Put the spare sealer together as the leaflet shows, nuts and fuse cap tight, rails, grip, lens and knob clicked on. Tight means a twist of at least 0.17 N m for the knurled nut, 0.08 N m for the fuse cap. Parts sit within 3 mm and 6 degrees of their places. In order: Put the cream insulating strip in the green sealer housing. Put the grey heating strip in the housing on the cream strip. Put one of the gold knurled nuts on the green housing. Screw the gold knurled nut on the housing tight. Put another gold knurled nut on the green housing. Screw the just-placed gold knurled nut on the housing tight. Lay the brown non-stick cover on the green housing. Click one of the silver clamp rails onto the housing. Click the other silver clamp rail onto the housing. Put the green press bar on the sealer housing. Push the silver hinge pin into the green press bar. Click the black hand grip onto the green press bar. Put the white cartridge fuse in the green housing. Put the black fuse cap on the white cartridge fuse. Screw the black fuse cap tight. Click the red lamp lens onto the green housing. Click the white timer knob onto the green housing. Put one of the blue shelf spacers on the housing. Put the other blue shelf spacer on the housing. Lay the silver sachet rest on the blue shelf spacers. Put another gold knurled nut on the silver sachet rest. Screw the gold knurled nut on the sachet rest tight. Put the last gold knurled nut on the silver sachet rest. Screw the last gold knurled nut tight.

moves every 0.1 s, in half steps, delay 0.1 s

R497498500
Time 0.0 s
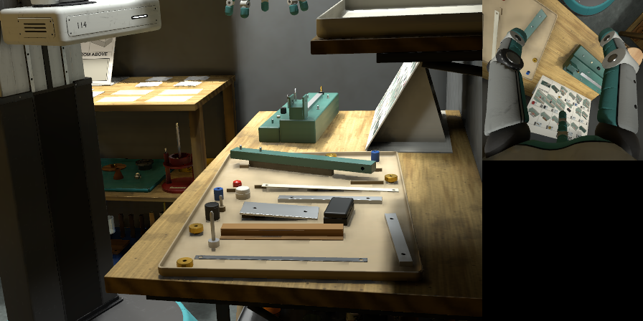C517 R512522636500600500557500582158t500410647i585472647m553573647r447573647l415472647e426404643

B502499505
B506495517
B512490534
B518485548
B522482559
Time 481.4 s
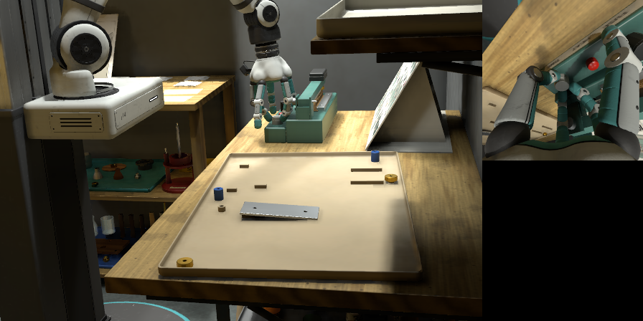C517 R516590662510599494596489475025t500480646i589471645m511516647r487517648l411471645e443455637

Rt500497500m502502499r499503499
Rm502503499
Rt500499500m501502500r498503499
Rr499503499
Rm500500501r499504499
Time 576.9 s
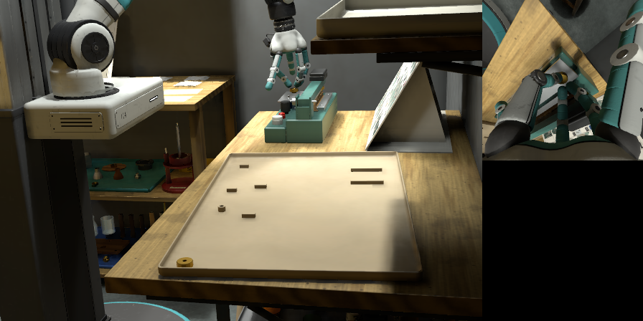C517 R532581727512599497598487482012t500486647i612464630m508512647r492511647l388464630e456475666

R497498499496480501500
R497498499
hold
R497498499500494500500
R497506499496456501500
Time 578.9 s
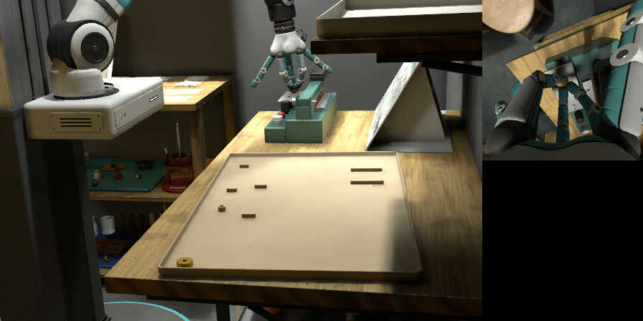C517 R532582727512599497520494402013t500484648i612464630m508512647r492512647l388464630e456476666

R497492499488396502500t500501499
R497496499486396503500t500502499
R497498497486396503500t500502499r501500500
R497498499488396502500
R499500498488396502500
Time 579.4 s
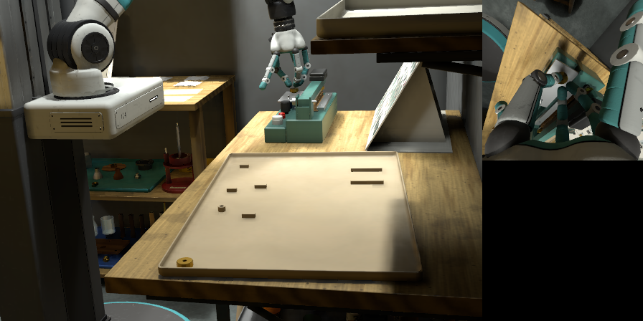C517 R532581727512599497588488455013t500485647i612464630m508512647r491511646l388464630e456475666

R499508498486396503500
R497516499488406502500
R497512499496476501500
R499510496506556500500
R501508497512596498500
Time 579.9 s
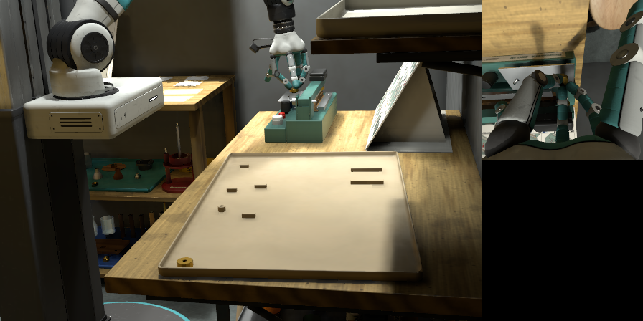C517 R531582727512599497597489521011t500488646i612464630m508512647r492511646l388464630e456476666

R502508499514606497500t500497501
R500508500513608495500
R502508499513608495500t500496502
R502506499513606495500
R502506499514606497500t500495503
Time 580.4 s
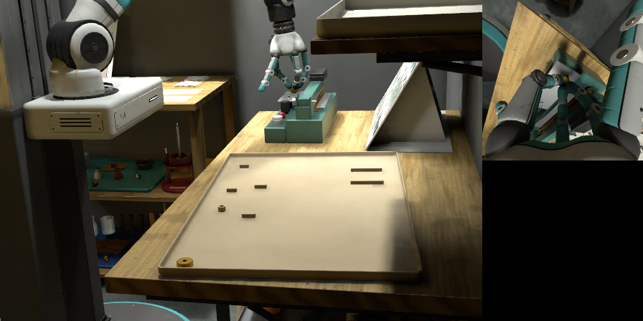C517 R531582727512599497577489438011t500488645i612464630m508512647r492511647l388464630e456476666

R502506499514608497500t500495503
R499506498514608497500t500495503r499499500
R497502499507568497500
R497492499497484499500r496498500
R497486499490422502500r497498500
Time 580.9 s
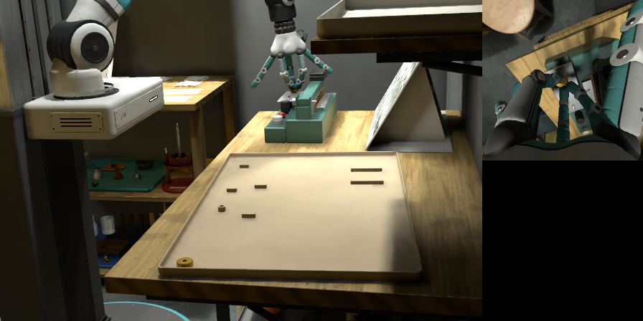C517 R532582727512599497501497400013t500486647i612464630m508512647r494513647l388464630e456476666

R497488499488400502500t500499500
R497494499488396502500t500502499r501500500
R499498498486396503500t500503499
R499498498486396503500t500503499
R497498499488396502500
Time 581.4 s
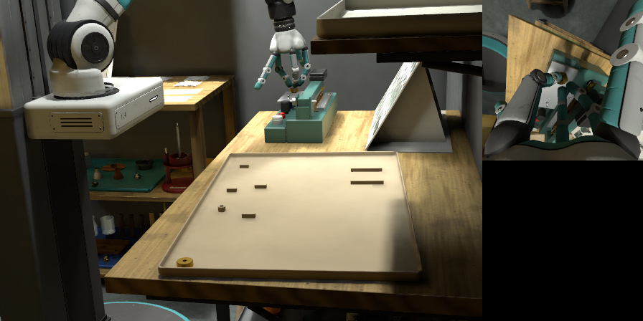C517 R532581727512599496583488446013t500485647i612464630m508512647r492511647l388464630e456476666

R497496499488402502500
R497496499493440503500
R497498499498480501500
hold
R497498499500500500500
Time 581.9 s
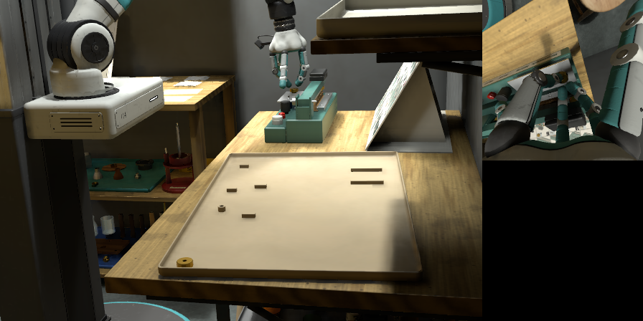C517 R532581727512599497599488500012t500486647i612464630m508512647r492511647l388464630e456475666

hold
Rt500499500m501501500r499501500
Rt500495500m503503500r497504500
Rt500492500m505506500r495507500
Rt500491500m505507500r495507500
hold
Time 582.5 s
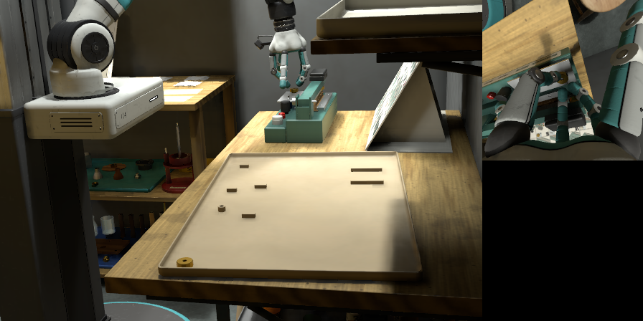C517 R532581727512599497599488500025t500479647i612464630m512516647r488516646l388464630e456476666

hold
hold
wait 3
R499496498500502500500
R499498498502514499500
R497498499504526499500
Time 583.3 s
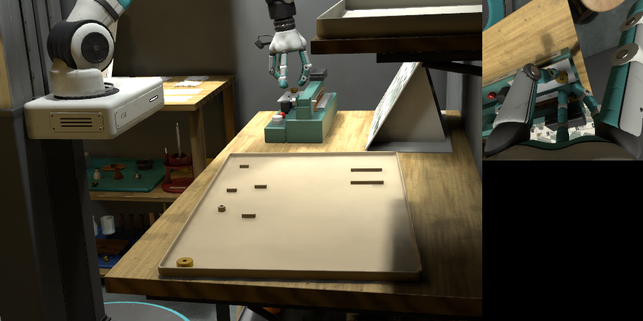C517 R532581727512599497599488498031t500476647i612464630m514519647r486519647l388464630e456476666

R497498499504530499500
R497496499504532500500
R497498499504532500500
R499498498504532499500
R499498498504532499500
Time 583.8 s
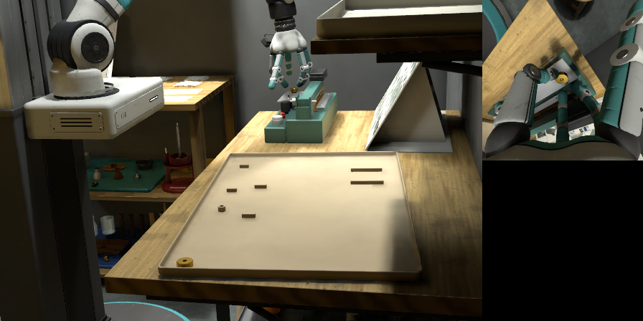C517 R532581727511599497593488466032t500476647i612464630m514519647r486519647l388464630e456476666

R497498499504532499500
R497498499504532499500
R497498499504532500500
R497498499504532500500
R499498496504532499500
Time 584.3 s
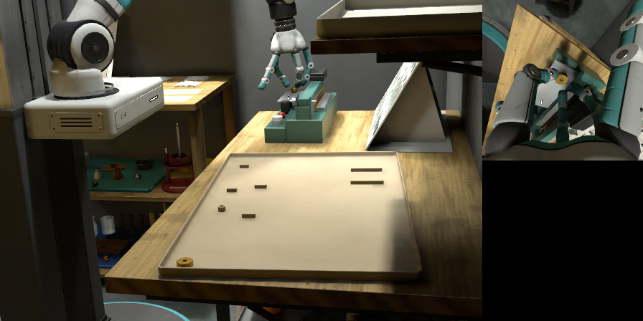C517 R532581727511599497580490441032t500476647i612464630m514519647r486519647l388464630e456476666

R497498497504532499500
R497496499504532499500
R499498498504532499500
R499498498504532499500
R497498499504532500500
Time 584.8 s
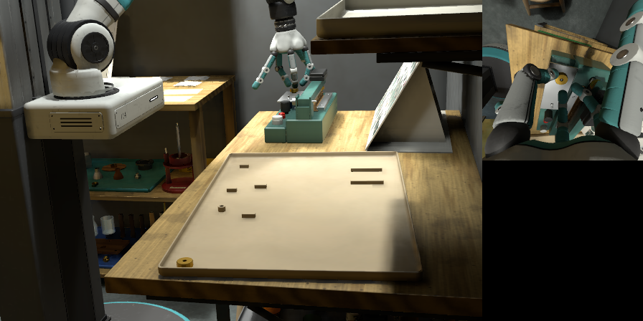C517 R532581727511599497555491417031t500476647i612464630m514519647r486519647l388464630e456476666

R497498499504532500500
R499498498504532499500
R497500499504530499500
R497510499502518499500
R497520499500508500500
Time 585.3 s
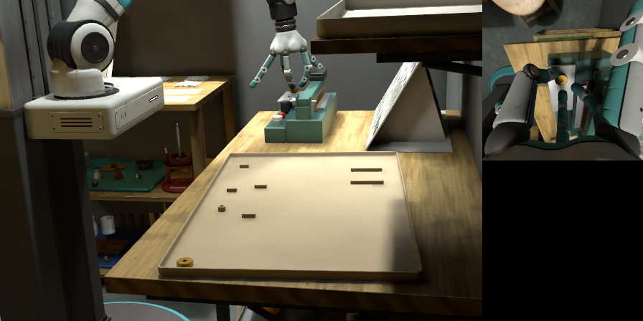C517 R532581727511599497532494406031t500476647i612464630m514519647r486519647l388464630e457476666

R497516499
hold
hold
Rt500502500m499498500r501499500
Rt500506500m497495500r503496500
hold
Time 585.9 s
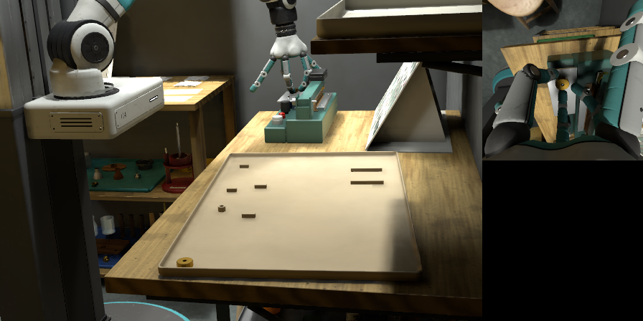C517 R532584727510599497531494405030t500477647i612464630m513519647r487519647l388464630e457477667

Rt500506500m497495500r503496500
Rt500506500m496495500r503496500
Rt500501500m499499500r502498500
Rt500509495i499500500m495493495r505493496l500499500
Rt500518488i497501503m490487489r509487490l503501502
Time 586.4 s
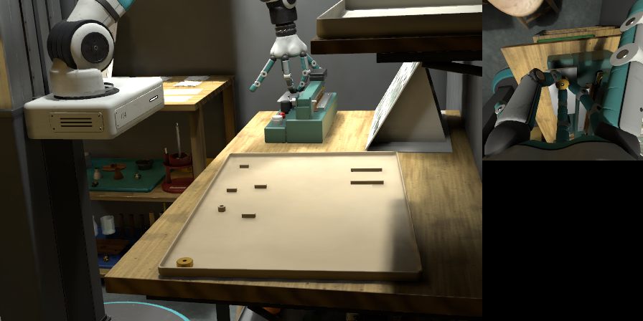C517 R532584727510599497531494405021t500482648i612464630m511515648r489515648l388464630e457477667

Rt500524484i494502505m487482486r513482487l506502505
Ri494502505m487483487r512483487l506502505
Rt500522486i494502505l506502505
Rt500521486i494502505l506502505
Ri494502504r512484488l506502504
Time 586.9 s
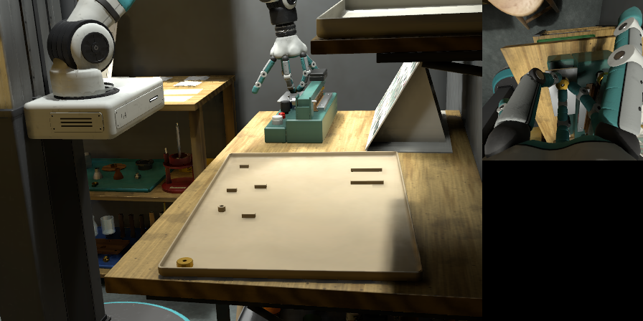C517 R532585727510599497531494405018t500484646i605466636m511513646r490514646l395466636e457477667

Ri497501502l506502504
hold
R499494498i497501502l506502503
hold
Rm487484488l505502503
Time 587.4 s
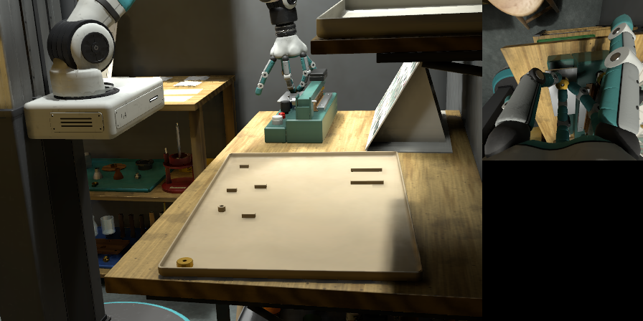C517 R532585727510599497531494405018t500484646i598468641m510513646r490514646l405469642e457477667

Rl505502503
hold
hold
R499494498502510499500
R499494498504520499500
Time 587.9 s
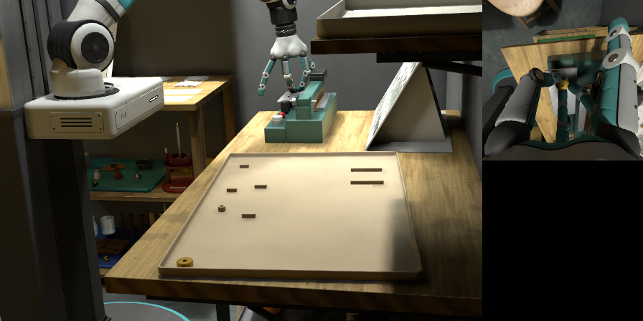C517 R532585727510599497528494404018t500484646i597469642m510513646r490514646l410471645e457477667

R499494498504524499500
R499494498504526499500
R499494498502526499500m485485488
R499494498502524499500
R499494498504522499500
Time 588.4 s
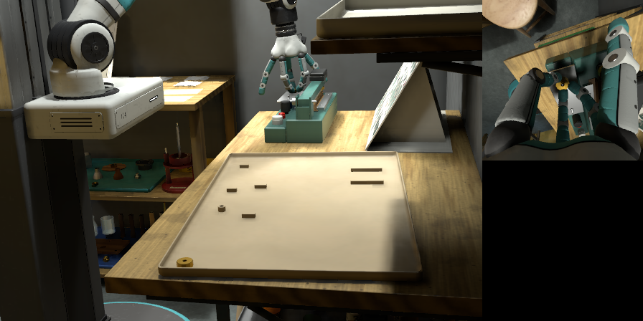C517 R532585727510599497508496400018t500484646i597469642m511513646r491515646l410471645e457477667

R499494498504520499500
R499494498502520499500
R499494498502518499500
R499494498502516499500m484486487r510483488
R499494498502514499500
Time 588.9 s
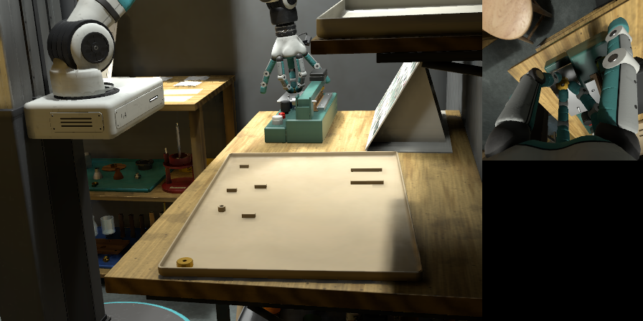C517 R532585727510599498491499400018t500484646i597469642m511513646r491515646l410471645e457477666

R499494498502512499500
R499494498502510499500
R499494498501508497500
R499494498501508497500
hold
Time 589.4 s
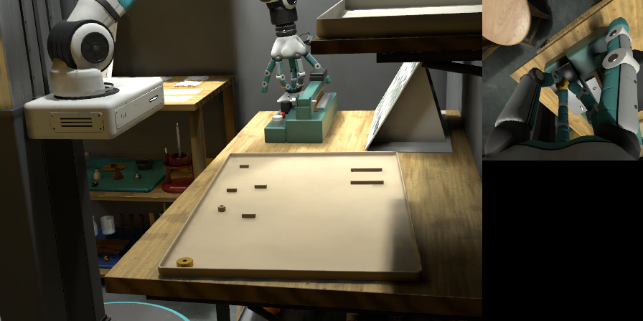C517 R532585727510599498482499402018t500484646i597469642m511513646r491515646l410471645e457477666

R499494498500502500500t501522486m483487488r510482488
hold
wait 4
Rt500511494m491493495r505491495
Rt500499500m500499500r500499500
Rm500501500r500501500
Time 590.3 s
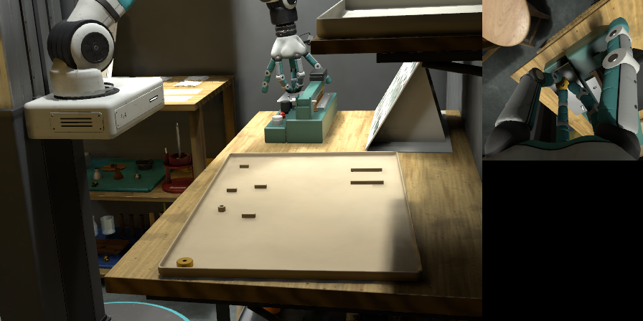C517 R532585727510599497481499402018t500483646i597469642m511513646r491514646l410471645e457477667

Rm500501500
Rt500500499m500501499r500500499
Rt500500499m501501499r500500499
Rt500496499i501500499m503504499r497503499l499500499
Rt500493499i508497494m503505500r496505499l488496493
Rt500494500i510497493r496505500l484495490
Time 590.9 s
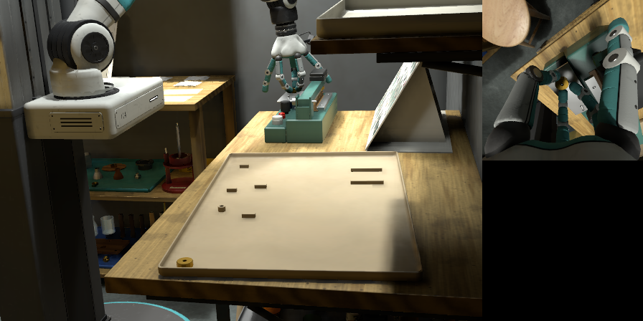C517 R532584727510599497480500402026t500479646i597469642m513516646r488517646l410471645e457477666

Rt500497501i511496492m501503501r498502501l482494488
Ri510497492
Rl492497493
Ri505499496
Rl497499497
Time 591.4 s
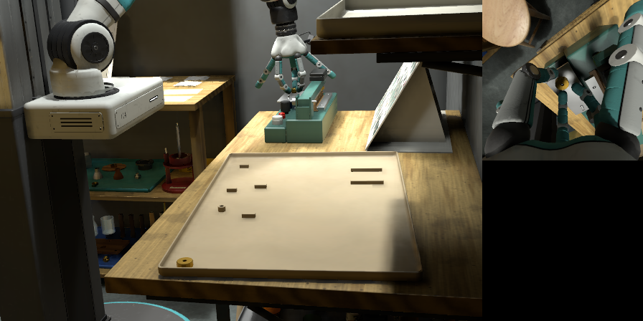C517 R532584727510599497480499402034t500475647i611464631m515520647r486520647l390464632e457477666

Rl496499497
Ri502499498
Rl498499498
R497498499
Ri501500499
hold
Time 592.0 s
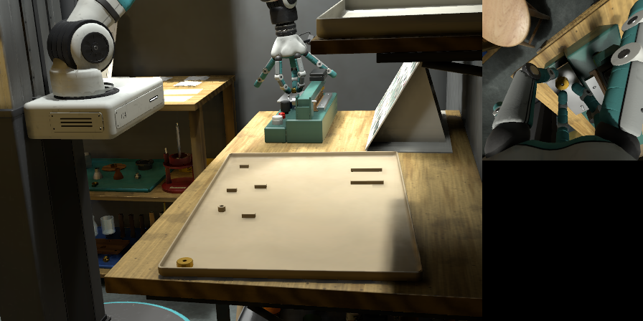C517 R532584727510599497480499402034t500475647i613464629m515520647r486520647l387463629e457477666

R497498499
hold
R497498499500498500500
R497498499498484501500
R497498499498468501500
R497496499496452500500
R497496497494444500500
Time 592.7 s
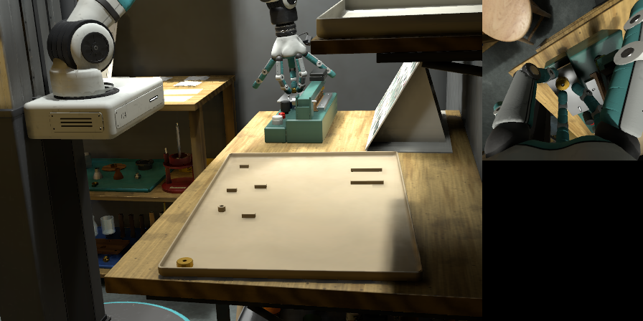C517 R532584727510599498497498400034t500475647i613464629m515520647r486520647l387463629e457477666

R497498499494452502500
R499498498496464501500
hold
R497496497500494500500
hold
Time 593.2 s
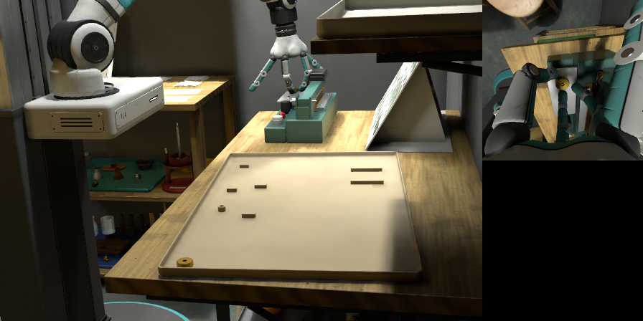C517 R532584727510599497530494405034t500475647i613464629m515520647r486520647l387463629e457477667

hold
Rt500503500m499499500r501498500
Rt500506500m497496500r503496500
Rr503496500
Rt500506500m497496500r503496500
Rt500506500m497496500r503495500
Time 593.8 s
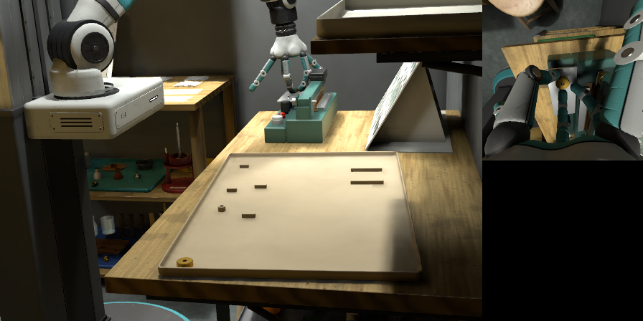C517 R532584727510599497531495405025t500480647i613464629m512517647r488517647l387463629e457477666

Rt500501500m497496500r503495500
Rt500500499m498497500r500499500
Rt500511494i497500502m495493495r505493495l501501501
Rt500521489i494501505m491488491r509487491l504501504
Rt500527484m488483487r513483487l507502506
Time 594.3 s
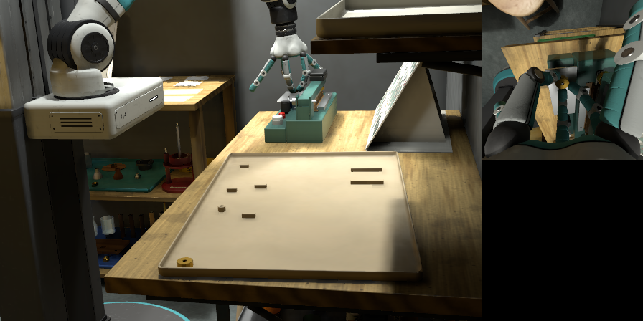C517 R532584727510599497530495405019t500482647i611464631m510514647r490514647l389464631e457477666

R497498499t500525484i494502505
Ri494502505l506502505
Ri494502505r511482487l506502505
Rt500523485i494502504l506502505
Ri494502504l506502504
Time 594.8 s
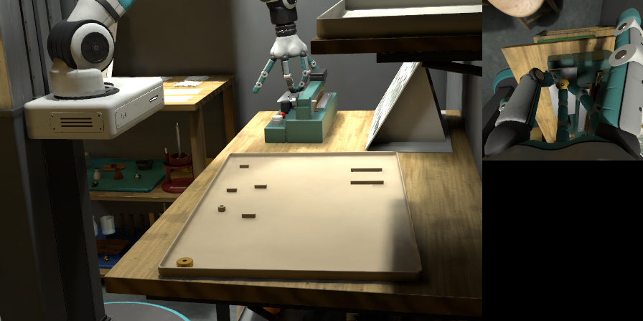C517 R532584727510599498530495405018t500483647i602467638m509514646r490515646l397466638e457477666

R497498497500502500500i494502504l503501502
R497498499502512499500i493502504m490483488
R497498499502520499500i493502504l503501502
R497496499502514499500t500521487i495502503m491485490r509483489
Rt500517490i495502502m492489492r505486492
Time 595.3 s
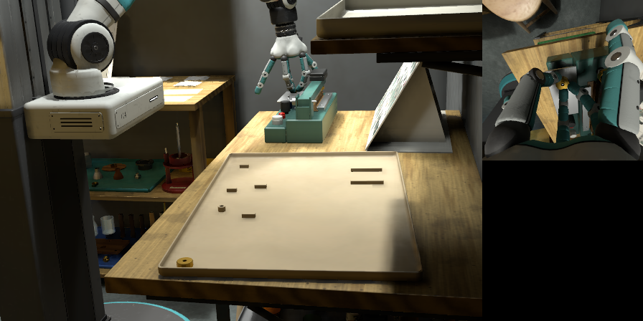C517 R532584727510599498521496402018t500483647i593469643m511513646r491515646l403468641e457477666

hold
hold
R497498499500512500500r506485491
R497498499502520499500
R497496499502514499500
hold
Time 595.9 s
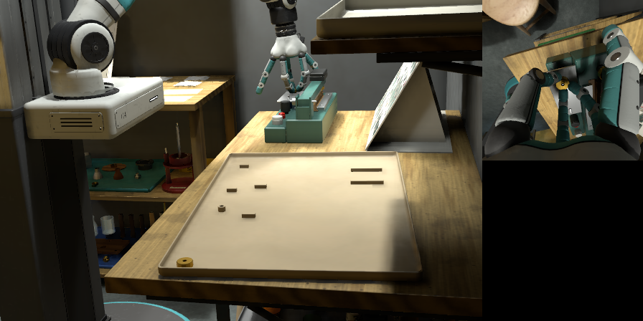C517 R532584727510599497513496401018t500483647i589471645m511513646r491515646l404468642e457477667

R499498498t500518490m489489492r506484491
Rt500520488m487488490r507482489
R497496499500504500500t500523485m486486488r509480487
R497496499502512499500
R497498499502520499500
R497496499502516499500m486486489
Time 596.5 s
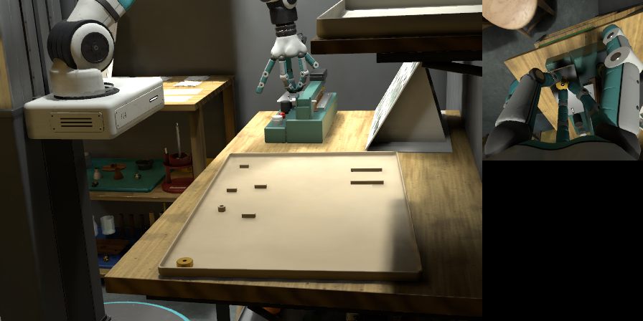C517 R532584727510599498505497400018t500484646i589471645m511512646r491515646l404468642e457477666

hold
Rm484487489
hold
R499498498500502500500
R499498498502512499500
R497496497502520499500
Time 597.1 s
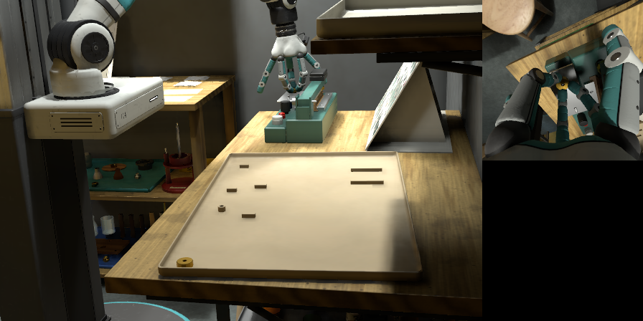C517 R532584727510599497499498400017t500484646i589471645m512512646r490514646l404468642e457477667

R497496497502514499500t501522486m483488488r511482487
hold
hold
R499498498502512499500
R499498498502522499500t501522486m481489488
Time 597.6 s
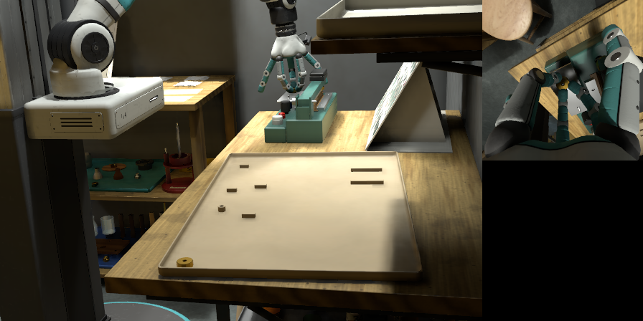C517 R532584727510599498488499401017t500484646i589471645m512512646r491514646l404468642e457477666

R497498499502518499500
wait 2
Rt501517490m488489491r507485491
Rt500506497m495497497r503495497
Rt500499500m500501500r500501500
hold
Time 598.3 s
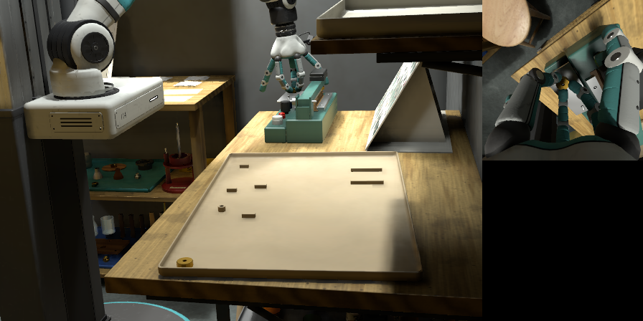C517 R532584727510599498481500402019t500483647i589471645m513512646r491515646l404468642e457477666

Rt500499500m499501500r499500500
Rm499501500r499500500
Rt500497500i502500499m501503500r497502500l499500499
Rt500493499i509497496m502507499r495505499l494498496
Rt500492499i513496493m502507500r495505500l490497493
Rt500496500i513496492m501505501r497503501l490497492
Ri512496491m500502501l492498494
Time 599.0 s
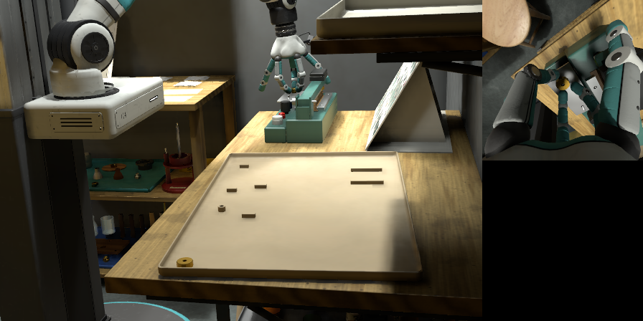C517 R532584727510599498480500402033t500475646i599468640m515519646r486520646l397466638e457477666

Ri511496491l492498493
Ri509497493r500499500l494498494
hold
Rl496499496
Rl496499496
